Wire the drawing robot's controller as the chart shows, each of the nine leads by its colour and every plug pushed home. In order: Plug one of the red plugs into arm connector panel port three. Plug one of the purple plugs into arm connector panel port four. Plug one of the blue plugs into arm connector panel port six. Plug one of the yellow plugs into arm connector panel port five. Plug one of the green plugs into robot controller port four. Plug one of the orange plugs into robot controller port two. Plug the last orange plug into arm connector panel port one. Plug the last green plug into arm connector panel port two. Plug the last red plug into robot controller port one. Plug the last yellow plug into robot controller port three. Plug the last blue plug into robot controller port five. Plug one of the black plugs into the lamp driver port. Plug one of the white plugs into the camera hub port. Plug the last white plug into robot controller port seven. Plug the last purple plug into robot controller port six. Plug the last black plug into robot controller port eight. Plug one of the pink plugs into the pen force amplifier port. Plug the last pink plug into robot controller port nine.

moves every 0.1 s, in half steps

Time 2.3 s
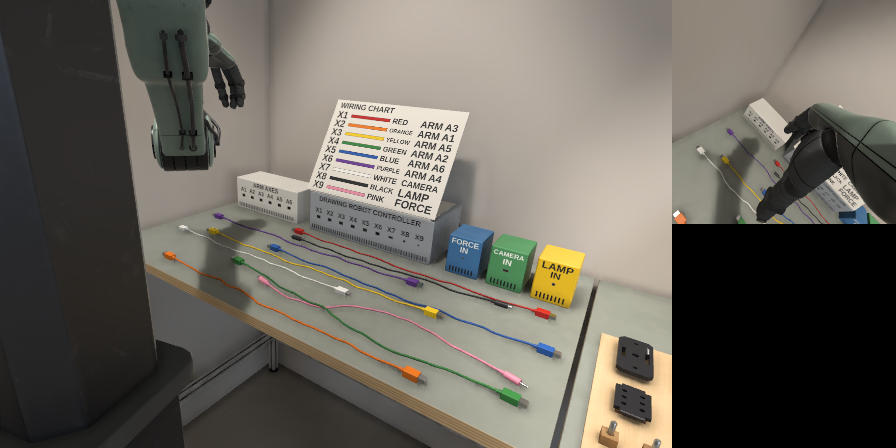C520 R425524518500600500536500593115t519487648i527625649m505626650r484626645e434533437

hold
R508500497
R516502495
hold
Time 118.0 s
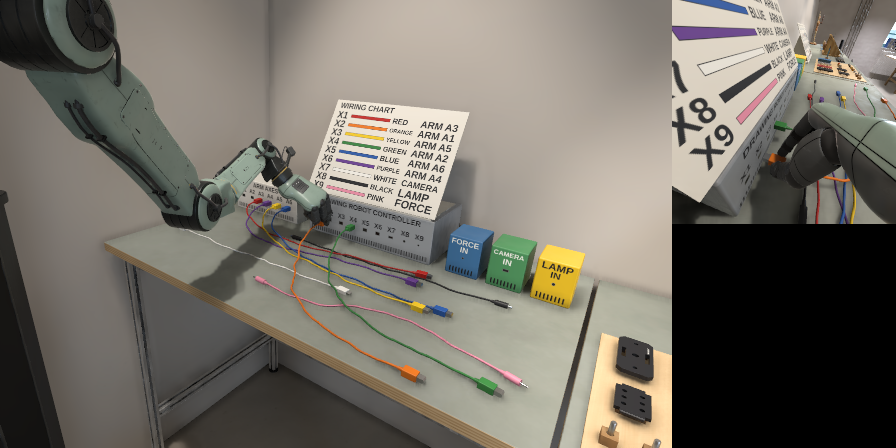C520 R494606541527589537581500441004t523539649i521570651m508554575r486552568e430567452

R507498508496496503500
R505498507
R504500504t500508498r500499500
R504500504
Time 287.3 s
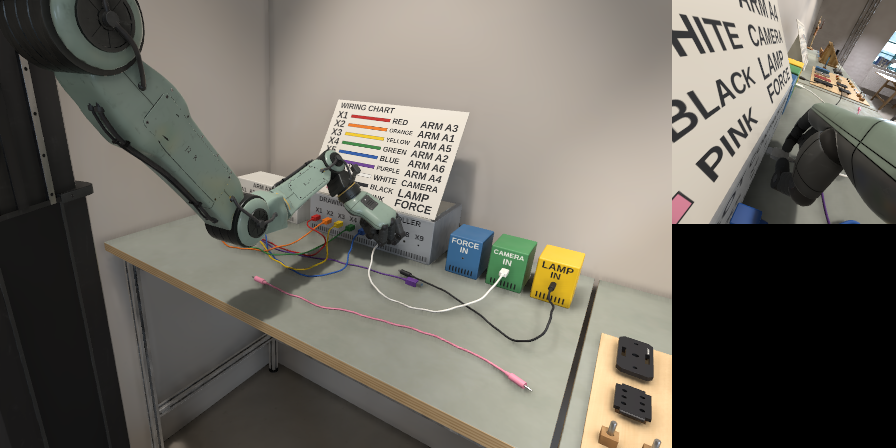C520 R538611512523595522580495440004t523540629i524571631m508554576r486552568e456569440

R506500505496502503500
R504500506
R504498506
R503498508500502500500t502509496i502491495
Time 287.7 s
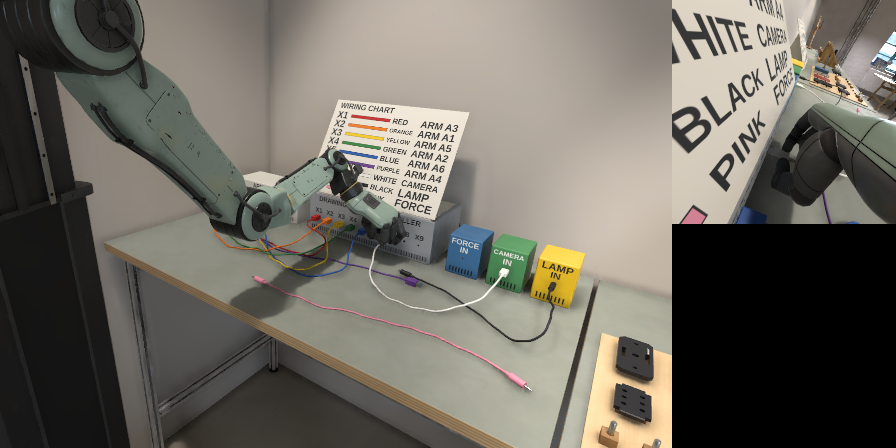C520 R539611513522595521579495439004t523540629i524571631m508554576r486552568e457567442

Rt502511496i502489494
Rt503512495i503487493
Rt503514494i503486492
Rt503516493i503484491
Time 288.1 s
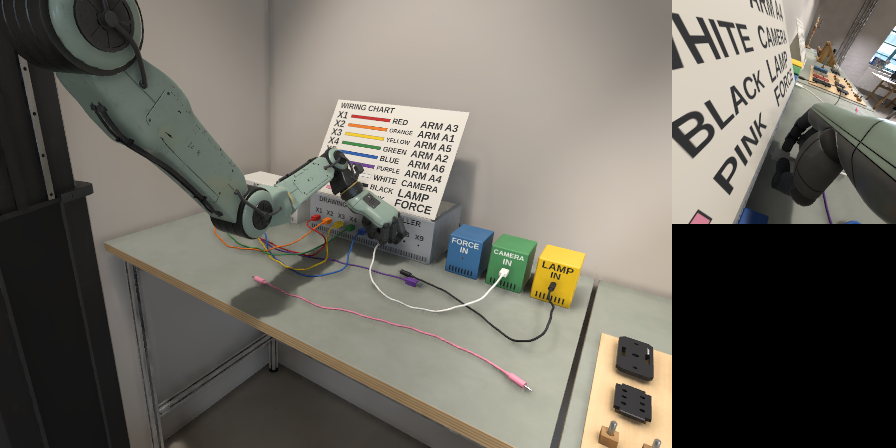C520 R539611513522595520578495438003t522540629i525571631m508554576r486552568e457566443

Rt503517492i503482489
hold
hold
R500500500500498500500
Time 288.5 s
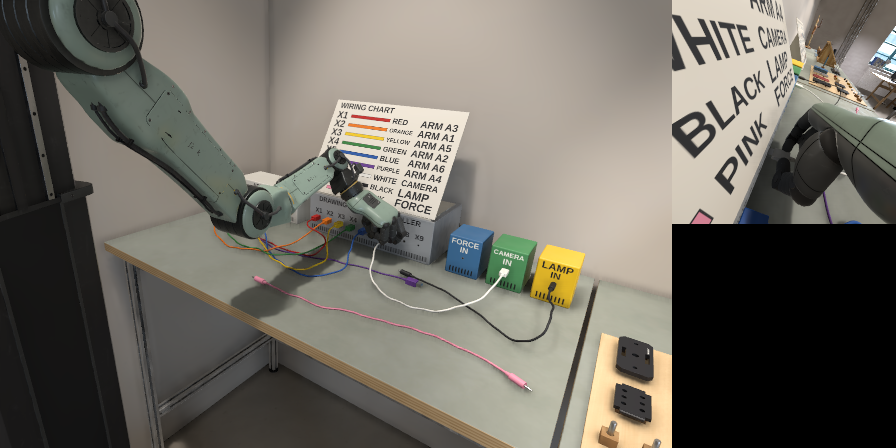C520 R539611513522595520578495438003t522540629i524571631m508554576r486552568e457566443

R499500497
R496502494500498500500
R495500493t503514494i503486492r500500499
Rt502509496i502490494m500500499r500501499
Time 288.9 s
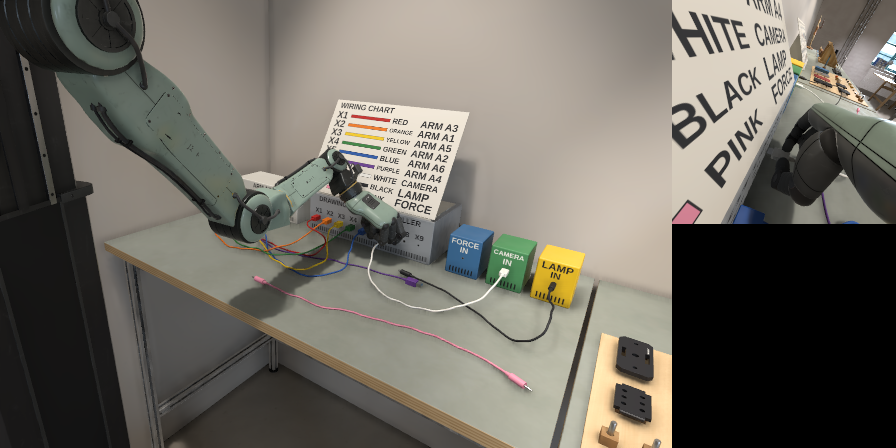C520 R538611512522595521579495439003t523540629i524571631m508554576r486552567e456568441

Rt501507497i502491495
hold
hold
hold
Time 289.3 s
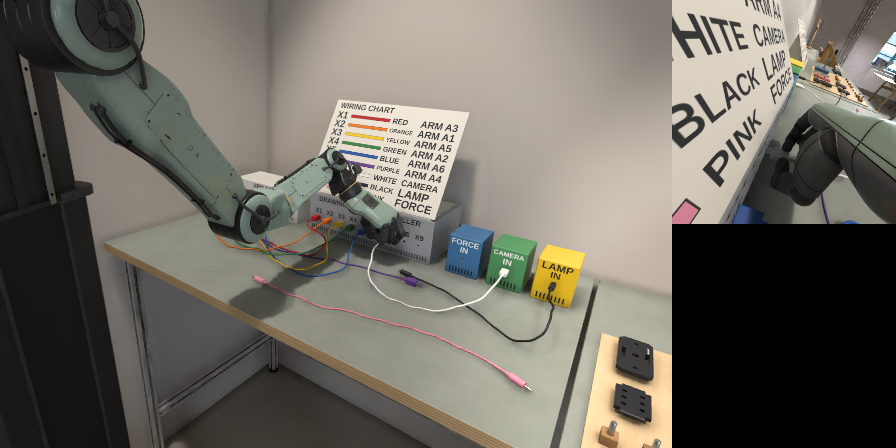C520 R538611512522595521579495439004t524540629i525570630m508554575r486552567e456568441

R499500497
hold
R499498502503500499500
R500496504504500497500
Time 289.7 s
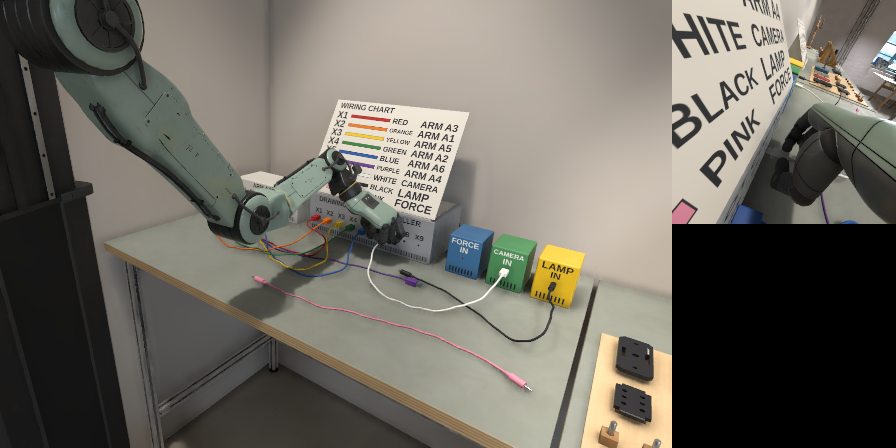C520 R538610512522595522579495439004t524540629i525570630m508554575r486552567e456568441

R500496504
R502498505
R504500506500502500500
R504500506
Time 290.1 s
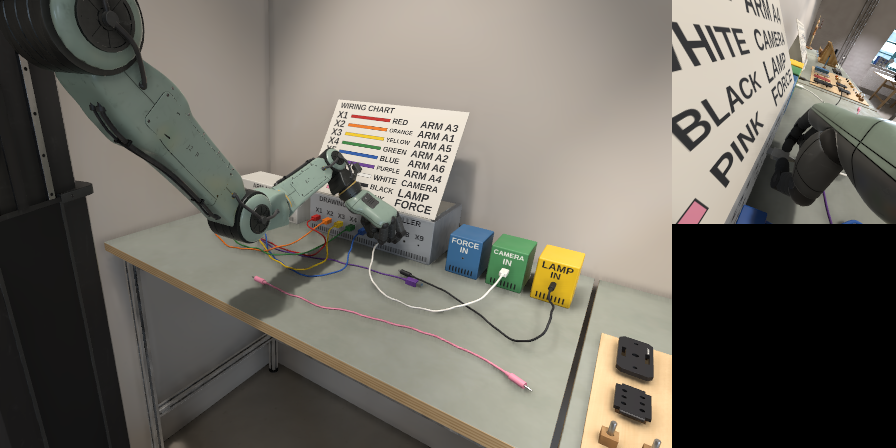C520 R539610513523595522579495439004t523540629i525570630m508554575r486552567e456567442

Rt501509497m500500501r500499501
Rt501511496i502489494
Rt502512495i502487493
Rt502514494i503485492
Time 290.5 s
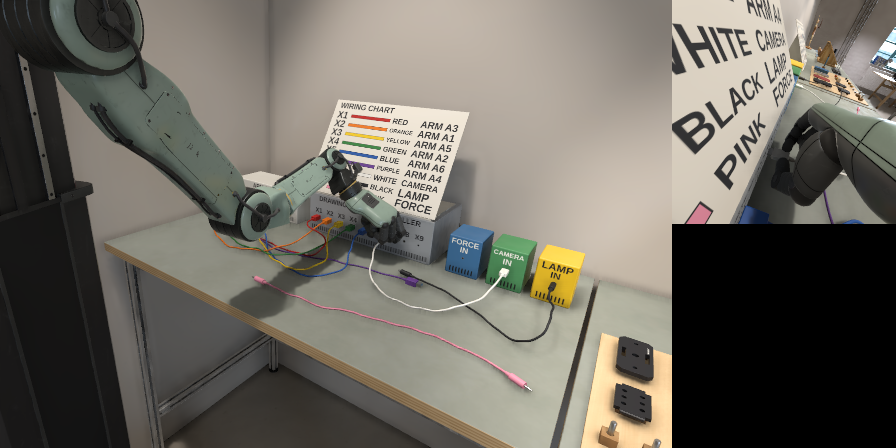C520 R539610513523595522579495438003t523540629i524571630m508554576r486552567e457567442

Rt502517492i503483490
R503498504i503482489
R501498507502502501500i500482488
R501500507t503516492
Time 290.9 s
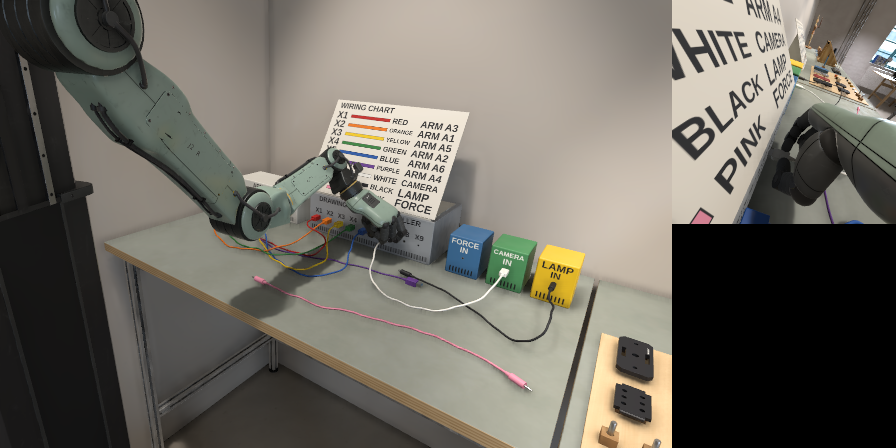C520 R539610514523595522578495438003t522540629i524571631m508554576r486551567e457566442

R502502505
R504500506
R505500507500502500500
R505502509
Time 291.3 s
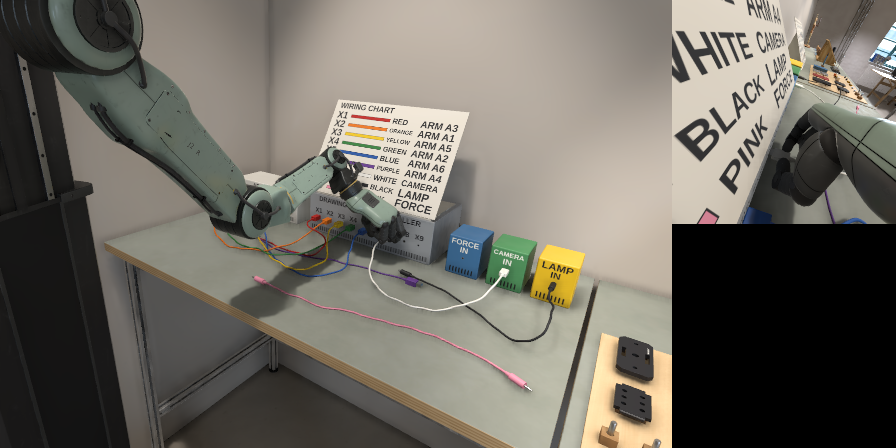C520 R539610514524595522577496437003t522540629i524571631m508554576r486551567e457566443

R504500511
hold
R505500512500502500500
hold
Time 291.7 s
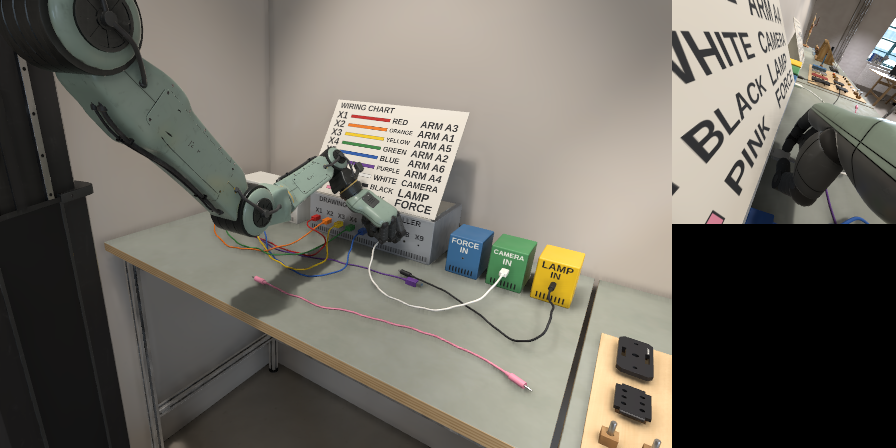C520 R539610514524595522576495436003t522540629i524571631m508554576r486551567e458565444

R507500512
R507500512
R508500515
hold
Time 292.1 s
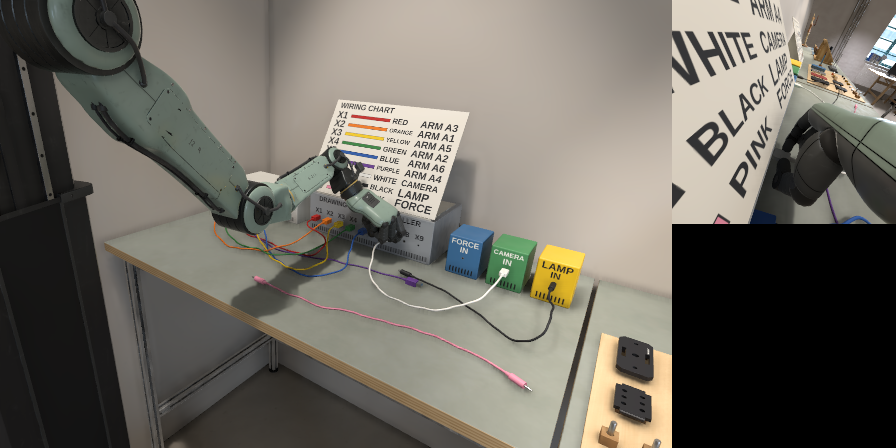C520 R539610515524595521576495435003t521540629i524571631m508554576r486551567e458564445

R508500515
R508500515t504518490i504483490
R506500514
R506500514
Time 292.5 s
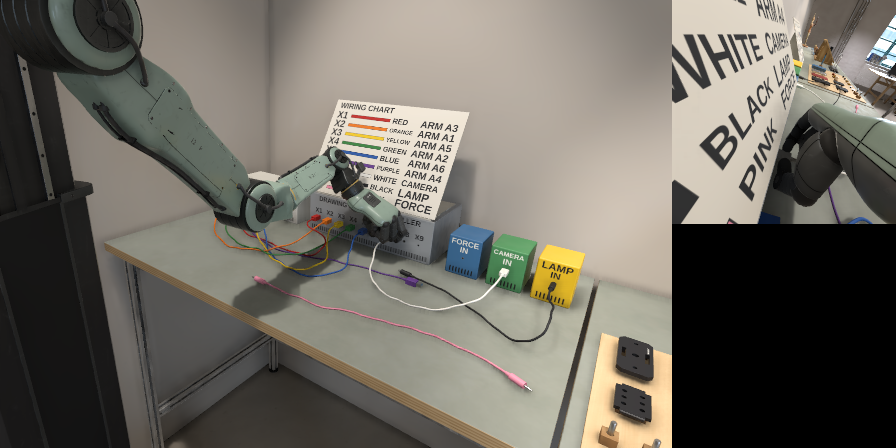C520 R540610516524595521576495435003t520541628i524571631m508554576r486551567e458563445

hold
hold
R500500504t504513494i503486493
R497500496t501504498i501495498
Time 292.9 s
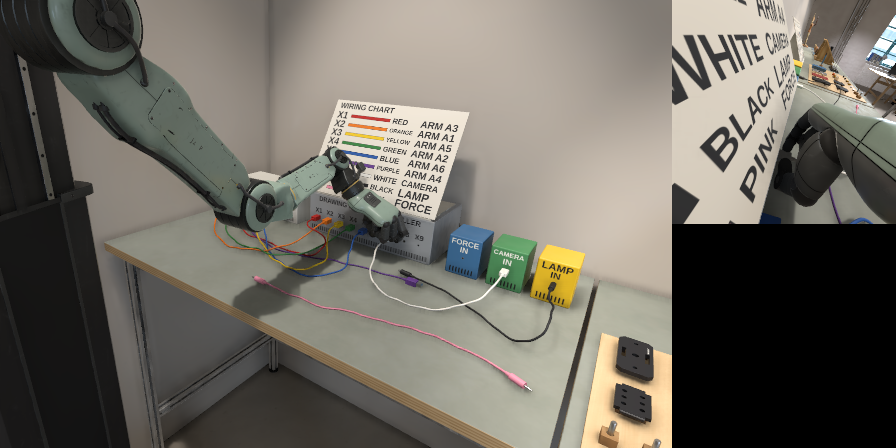C520 R540610516524595522576495436003t520541628i524571631m508554576r486551567e458564445

R497500496t500499500i499500500
Ri499501500
R498500499t500499500i500501500
Rt500499500i500501500
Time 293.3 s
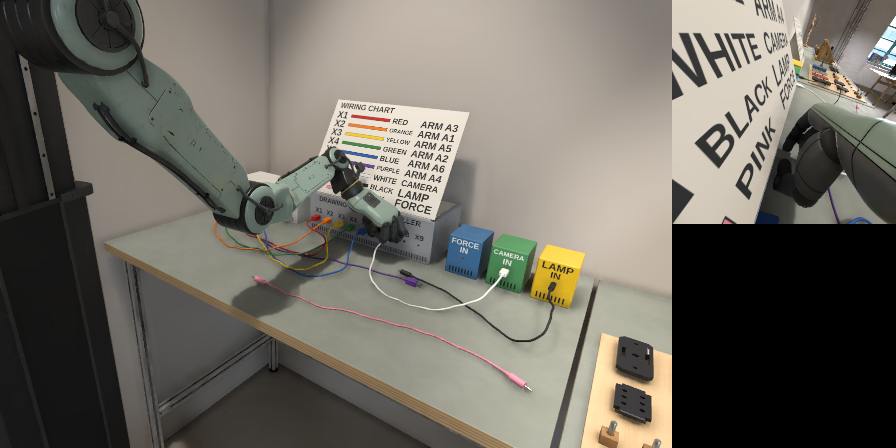C520 R540610515524595522577495436005t520539628i524573631m508554576r486551567e458564445

Rt500497500i500503499
Rt500494500i499506499m500499504r500499503
Rt501496500m500498508r500499506
Rt502498500i500502500m500498509r500499506
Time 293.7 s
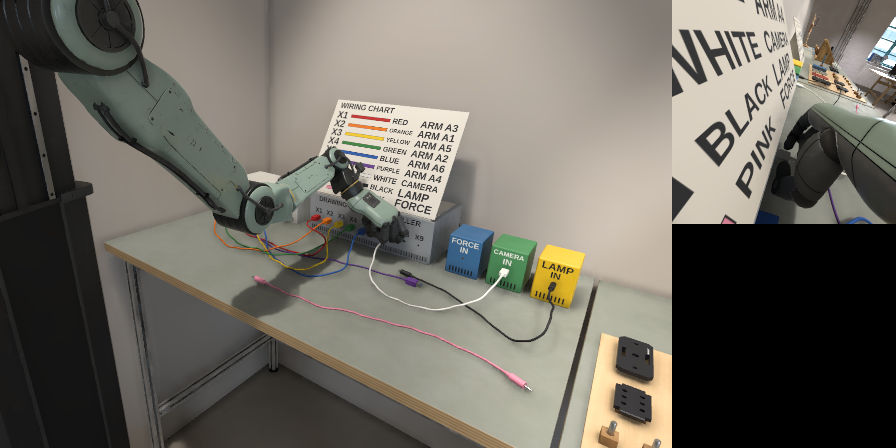C520 R540610515524595522577495436012t520534628i523579630m508553580r486550571e458564444

R499494497m500500507r500499507
R495484493m500500506r500499506
R490470484r500499505
R485458477500502500500
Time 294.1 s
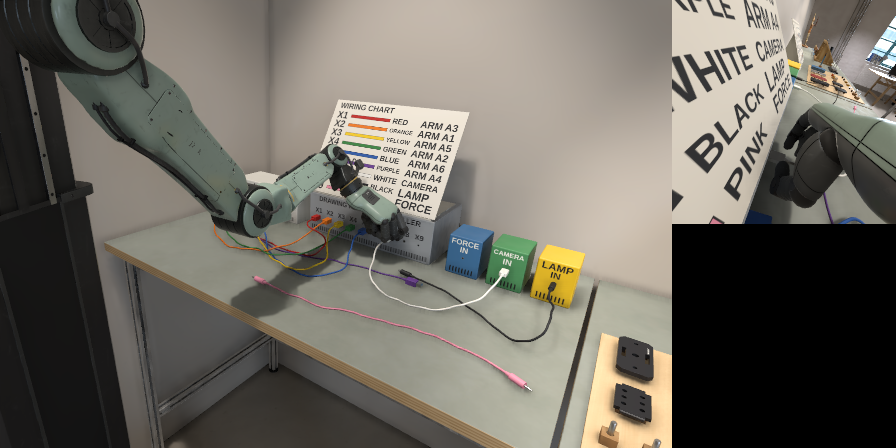C520 R539607513524595522577495436012t522534628i524578630m508552589r487549579e457566443

R477452466r500499501
R468450455
R465454449
R466464452
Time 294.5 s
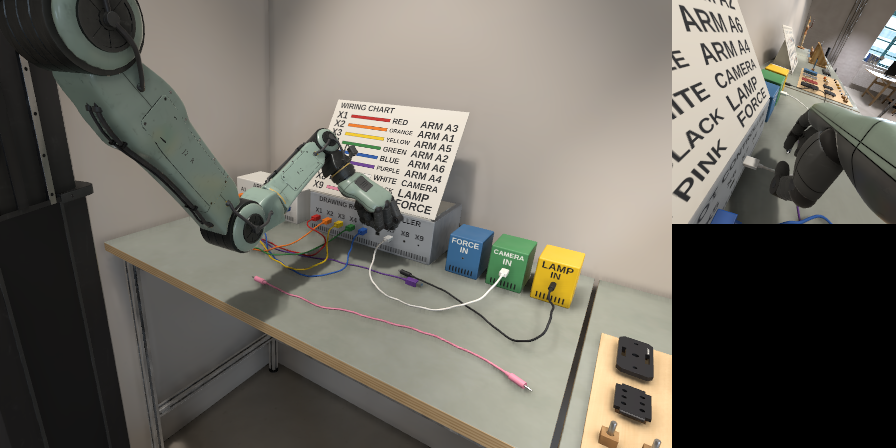C520 R532596504524594522576496435012t522534628i524578630m508552589r487548580e453572437

R469476458
R475486465
R483494476
hold
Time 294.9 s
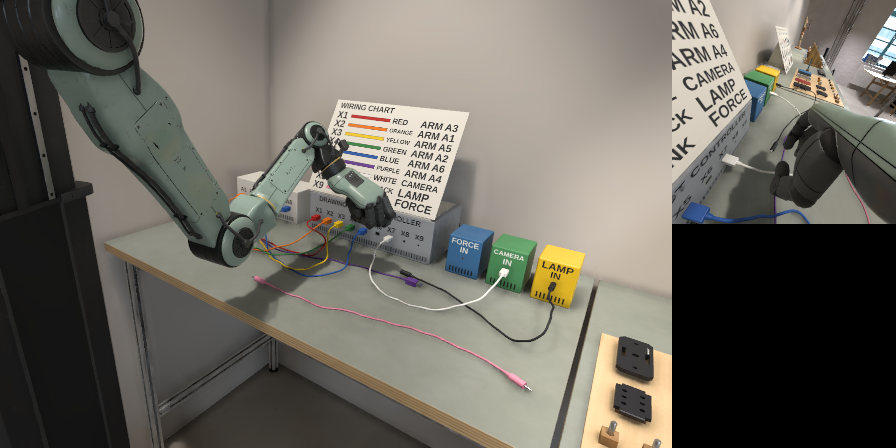C520 R527592496524595522576495435012t522534628i524578630m508552589r487548580e450576432

hold
hold
Rt500499502i499501503
Rt501493510i498510512
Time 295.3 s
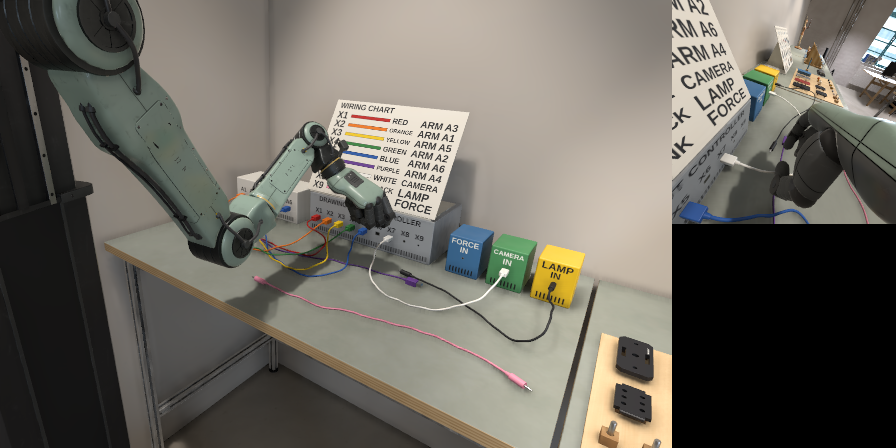C520 R527592496524595521576495435012t522534629i523579631m508552589r487548580e450576432

Rt501477519i496528519
Rt501466518i497537514
Rt498466509i499531504
Rt497477500i500514499
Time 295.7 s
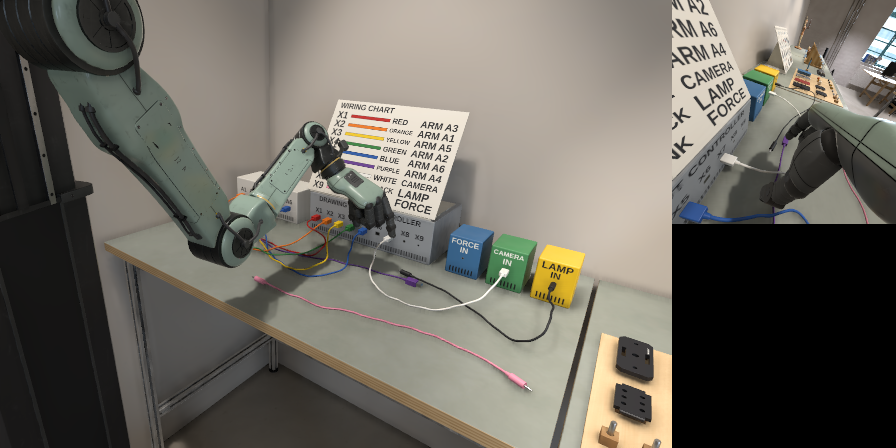C520 R527592496524595521576495435067t522499650i519619650m508552589r487548580e450576432

Rt497488498i500506499
hold
hold
Rt500499500
